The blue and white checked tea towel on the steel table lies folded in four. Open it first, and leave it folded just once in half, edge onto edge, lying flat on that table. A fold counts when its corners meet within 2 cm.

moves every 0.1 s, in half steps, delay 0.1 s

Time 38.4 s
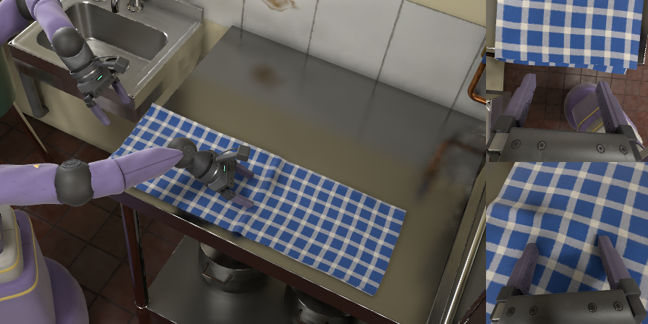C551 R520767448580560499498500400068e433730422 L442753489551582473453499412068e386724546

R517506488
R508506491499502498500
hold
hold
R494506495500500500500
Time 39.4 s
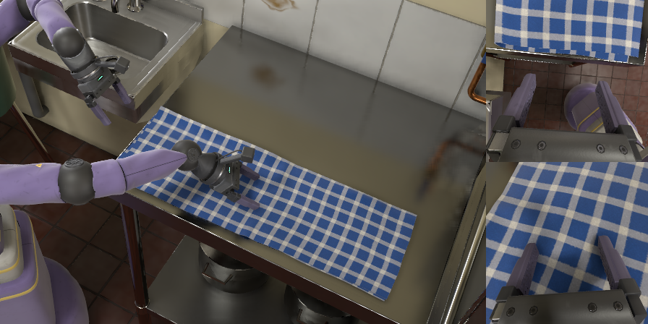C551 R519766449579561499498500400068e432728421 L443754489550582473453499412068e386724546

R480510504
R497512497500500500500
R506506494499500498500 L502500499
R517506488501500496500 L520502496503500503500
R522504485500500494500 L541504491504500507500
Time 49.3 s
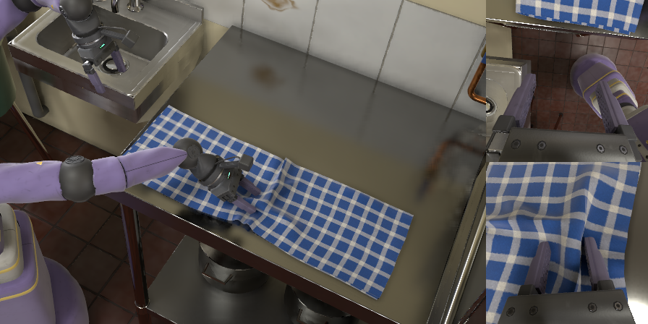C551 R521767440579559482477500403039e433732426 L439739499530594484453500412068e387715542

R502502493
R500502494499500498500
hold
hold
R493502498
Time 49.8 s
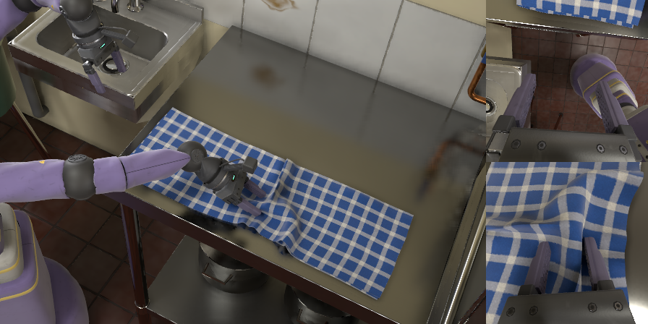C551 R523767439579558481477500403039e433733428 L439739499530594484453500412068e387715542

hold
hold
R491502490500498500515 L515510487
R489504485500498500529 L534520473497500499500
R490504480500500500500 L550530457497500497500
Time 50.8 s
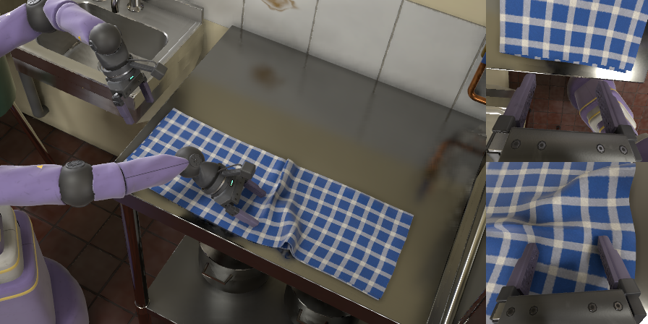C551 R523767436580557482478500403068e433732422 L459753485534592481453499412068e401722527

R491486499501494504500 L537558472498500494500
R490470503501486504500 L524548482498500494500
R485460511501484504500 L508532493
R479464515501486504500 L498518501
R483478512501490502500 L494514502
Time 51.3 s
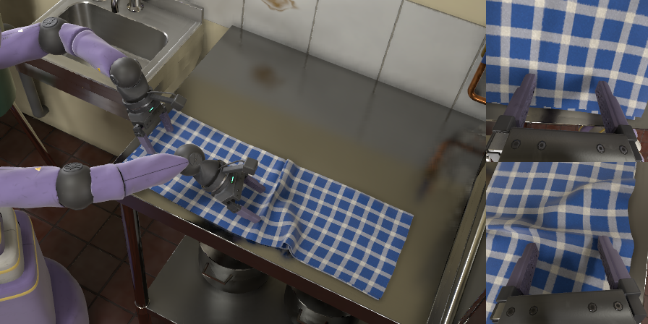C551 R522761437579560489487500401068e432727418 L467766479537591480453500412068e404728523

R490492503 L494514502
L490508503
L482504503
L475504506500498500500e494498514
L469504508e489494520
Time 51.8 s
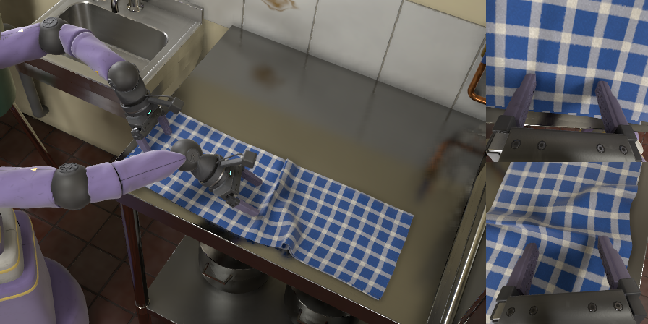C551 R521760438579560492490500401068e432727417 L465768480538590480453500412068e403728526

L467504508
L466504506
L470504505
L478504505501498502500
L487504504
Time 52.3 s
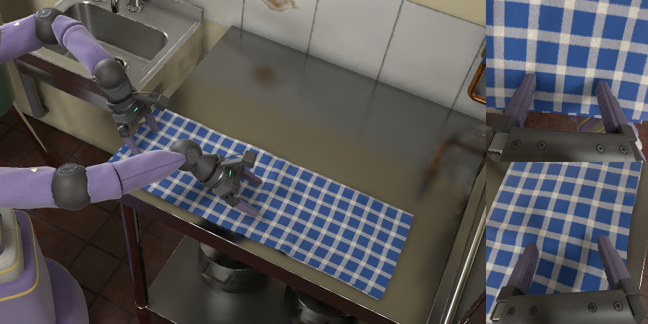C551 R521760438579560492490500401068e432727417 L457768481538590480454500411068e400727531

hold
hold
hold
R492496500 L496502501
Re502502512 Le505508496
R494496500e501508510 L496500501e506514498
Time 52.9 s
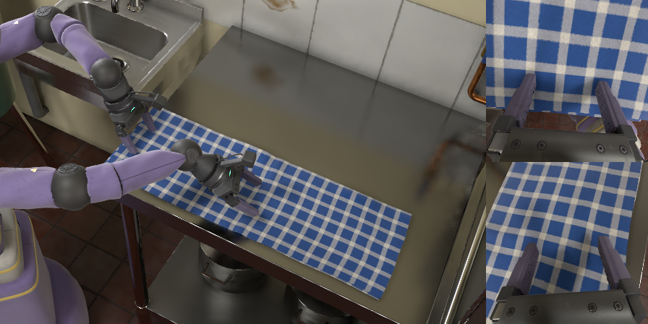C551 R521760438579560492490500401068e432726417 L457768481538590480455500411068e400727531

Re504518507 Le506520498
Re504522505 Le506522498
Re504524505 Le506522498
Re504526507 Le507524496
R494498500e504526507 L496502501e508522498
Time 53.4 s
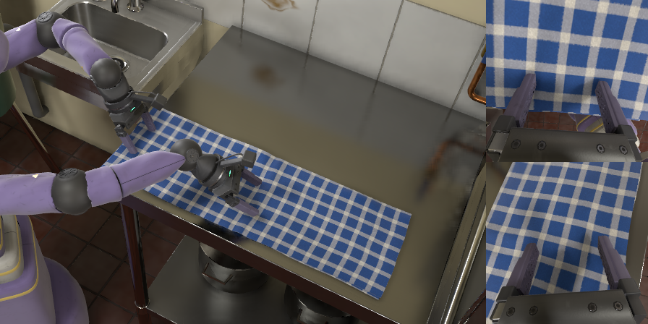C551 R521759438579560492490500401068e432730417 L457768481538591481455500411068e400732531

Re505524509 Le508520498
R494498502
R494500502e505518511 L496504501e508514498
hold
hold
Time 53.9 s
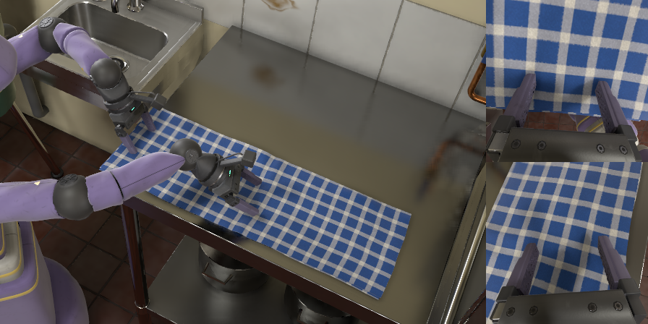C551 R521760438579560492490500401068e432734416 L456768481538590480455500411068e401735531

hold
hold
hold
R498510492499502498500 L498488501
R500520485499504496500 L496472501
R500524481499504496500 L494462502
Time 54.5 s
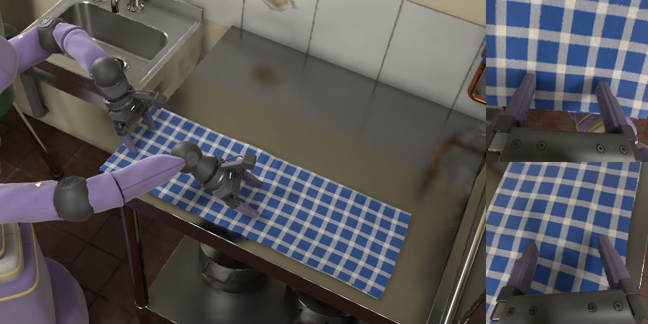C551 R522762436580559490488500401068e432735415 L457765482537591481455500411068e401734531

R501522483498504494500 L493456504501502502500
R497524490 L488448510
R495524497 L481442519503500501500
R494512500 L473444529503500503500
L469450537
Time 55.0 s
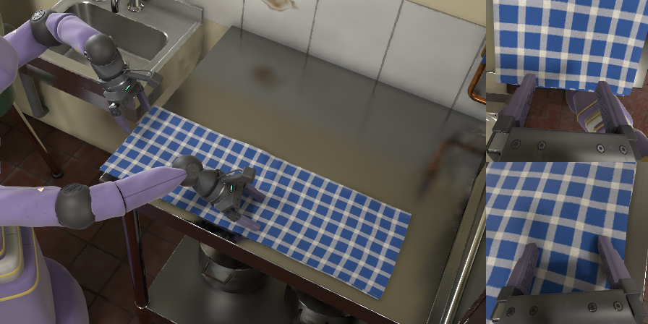C551 R522767434582557489486500401068e433737414 L453751485536592482454500411068e398727530

R497506499 L467458542501502504500
R499506498 L463466543
R503506497 L466474540
R505506494 L474484531503500503500
R506506494 L486492515
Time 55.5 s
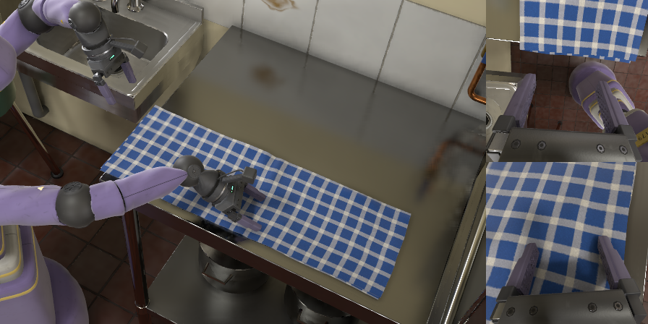C551 R524767433581557489486499401068e433738415 L444742496533593482453500412068e391725537

R506506492 L495498504
R504506492 L497500499500500500500
R505506494
R506506494
R506506492
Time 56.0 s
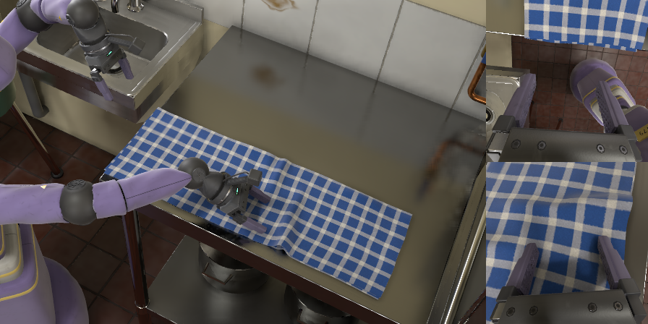C551 R526767432581557489486500401068e434740418 L444742497533593483453500412068e391725537

R504506492
R502506493
R502506493
hold
hold
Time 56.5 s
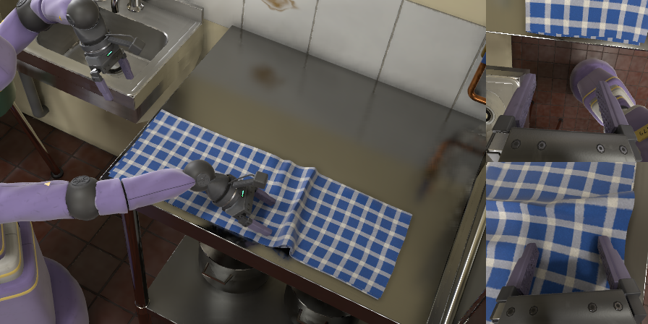C551 R529767431581557489486499401068e435743422 L444742497533593483453500412068e391725537

R495506497
hold
hold
R489492499 L515510481499500498500
R486476502 L532524461
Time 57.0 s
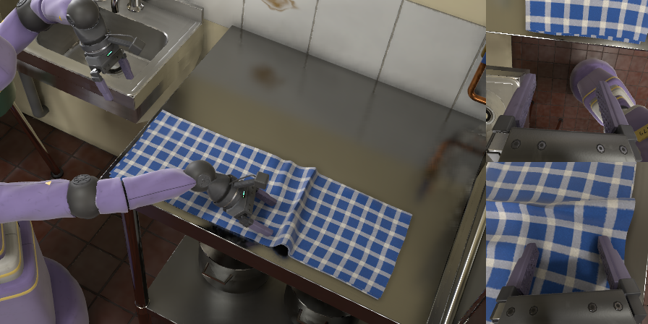C551 R529766431581557488486499401068e435742423 L445743495533593482453500412068e392725536

R484472509501498502500 L542536447499500496500
R476478518501494504500 L548548439496500495500
R470484530500490506500 L551560440496500495500
R466488540500488506500 L547568450
R464492545502488506500 L535564464498500494500
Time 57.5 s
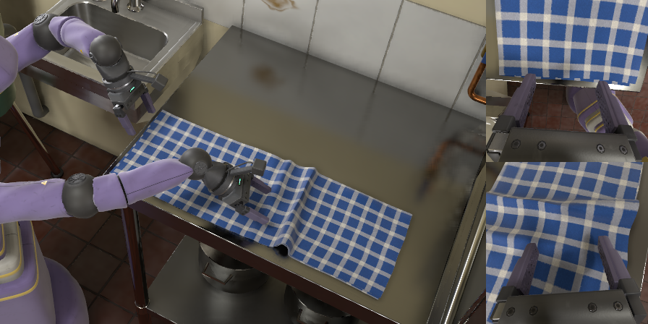C551 R525761437579561494493499400068e434737420 L459757480535592481453500412068e402731525

R465498544500490506500 L523554478
R471504536500492506500 L510536493
R477508528502492506500 L500522500
R483506514 L496516501
L496514501
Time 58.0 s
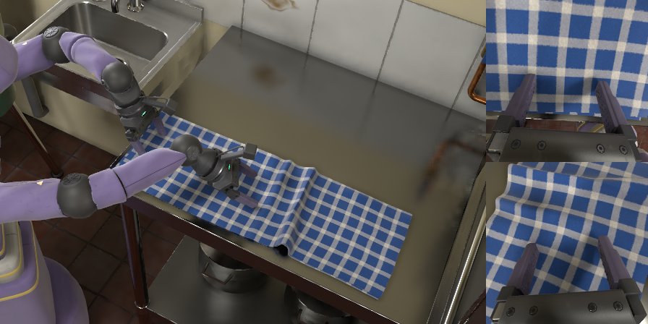C551 R519762445577564500500500400068e433735418 L463767477537591480453500412068e405736524

L491508505
L484504509e493498513
L477504513
L474504516500500500500
L476504516
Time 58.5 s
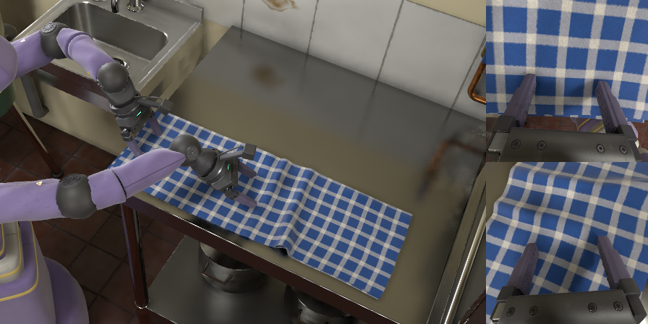C551 R519762445577564500500500400068e433735418 L459768479538590480453500412068e402735529

L481504512
L487504506
hold
L496504501
hold
R495498497 L496500501
R500504481499504496500 L496486501
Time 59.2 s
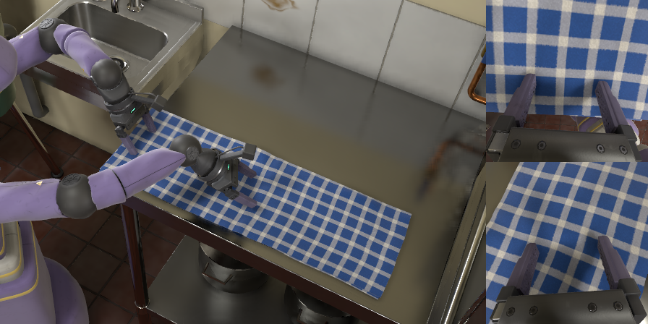C551 R519762445577564500500500400068e433735418 L457768481538590480453500412068e401735531

R507508462499510490500 L495466504
R509510453498512488500 L485440513
R508510458499510490500 L470424526501500502500
R501514475500506494500 L453434544
R496520493 L444454555501500502500
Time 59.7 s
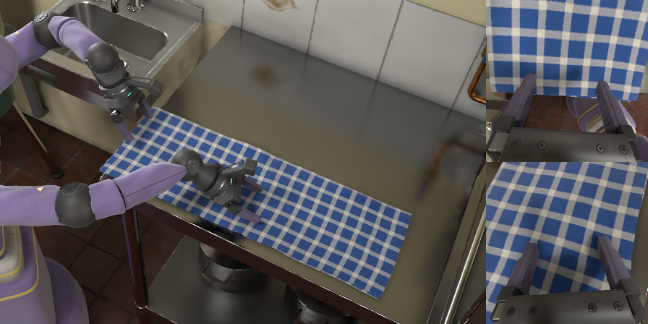C551 R523765436581558493492500400068e433737413 L453754485537591480453500412068e396729534

R494514500 L461476537
R497504499 L485492513
R519504488
R537504478
R524506484
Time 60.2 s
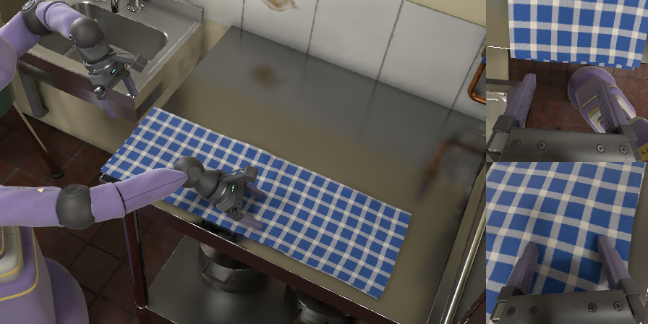C551 R526767434581558493492500400068e435741419 L446750491536591480453500412068e393728537

hold
hold
hold
hold
hold
R483504472
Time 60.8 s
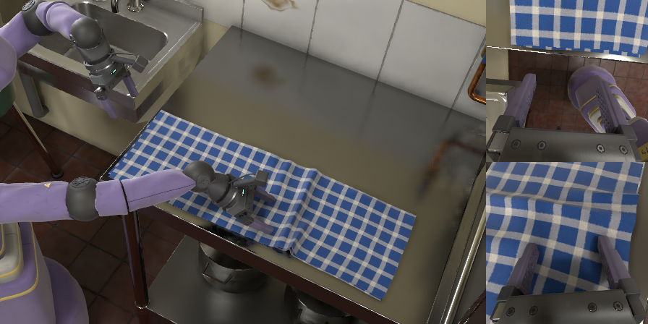C551 R529767432582557493492500400068e435742422 L446750491536591480453500412068e393728537

R473506452
R476506463
R488506489
R507506523 L498500501
R516506545
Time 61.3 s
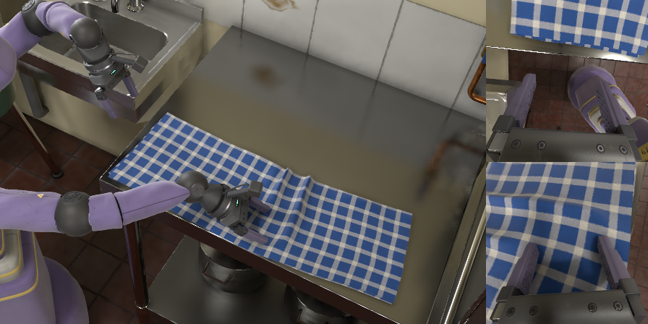C551 R527767428582557493492500400068e434741415 L446750491536591481453500412068e393728537

R507506537
hold
hold
hold
R490490503 L494488502501500502500
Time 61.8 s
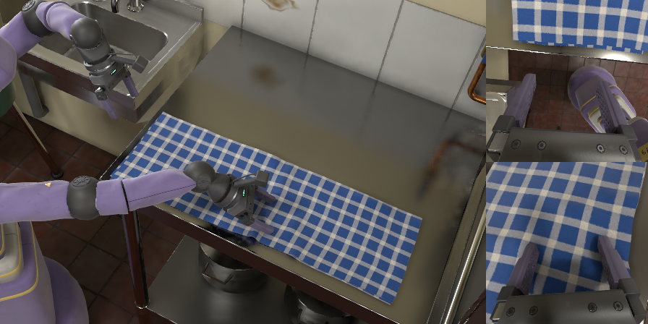C551 R529767432582557493491500400068e435743423 L446750491536591481453500412068e393728537

R487474504 L493476504501500504500
R476456505501500504500 L490466507501500504500
R460446506500500508500 L484460509503500503500
R440436510500498513500 L484458509503500503500
R423432509501498516500 L486460509502500506500
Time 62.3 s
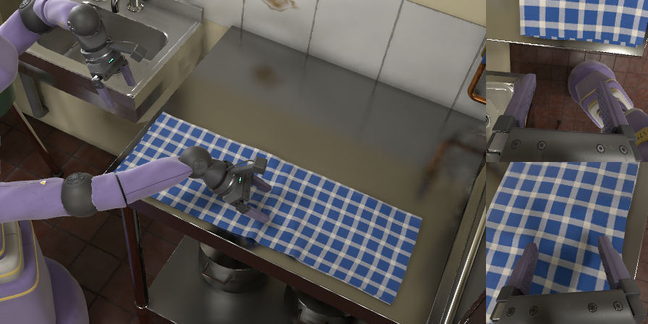C551 R523755434578562493492499400068e433734418 L444741493533593482453500412068e392723535

R412436506501498518500 L488466508
R407444504501498518500e469454461 L490474507503500501500
R403452503501498518500e469460466 L493486504503500501500
R400458502501498518500e470468470
R398462502502498520500
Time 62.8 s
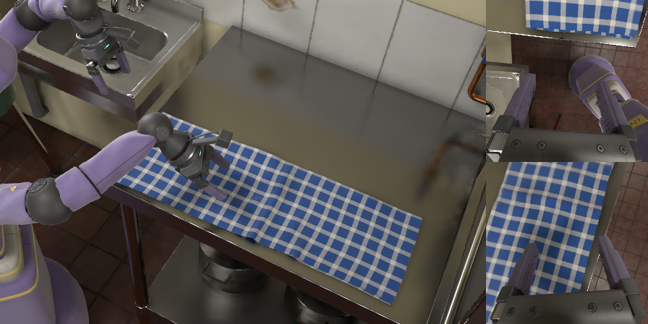C551 R498740435567574496494500400068e423721404 L443735494530594484453500412068e392720532

R400464502502498520500
R414470499501498516500
R433480500500498513500
R463490501499500509500
R486496502
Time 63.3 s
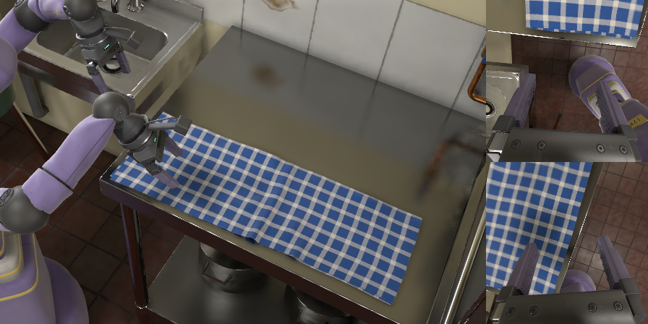C551 R478733435558582497495499400068e416717398 L443735494530594484453500412068e392721532

hold
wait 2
L496498501
R498500501
R500500500
hold
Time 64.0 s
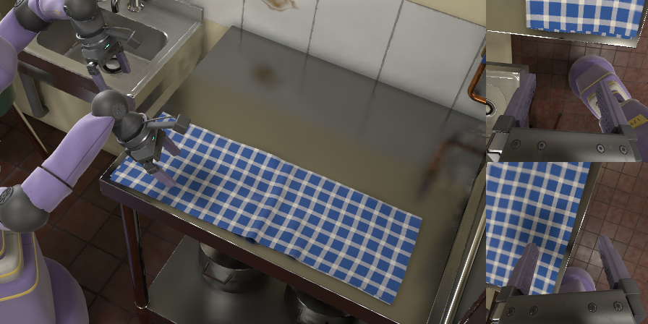C551 R479734435557582497495499400068e416717398 L443735494530594484453500412068e392720532

hold
hold
hold
hold
hold
